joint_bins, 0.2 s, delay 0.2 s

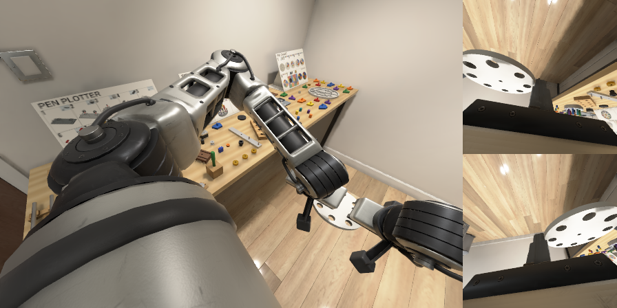R joints 99 11 -112 110 -125 67 -84, 446 35 905, 54 15 -83, -26 96 0, 0. L joints 98 42 -115 133 -131 85 -66, 406 169 905, 54 16 -83, -28 96 1, 0. Torso joints 392. Base. Head 58 42. Camera 82 71 1273, 39 63 -67, 85 -53 0

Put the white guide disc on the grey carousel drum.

128 128 128 129 129 129 128 1 129 129 128 130 128 129 129 1 128 166 129 140 128 128
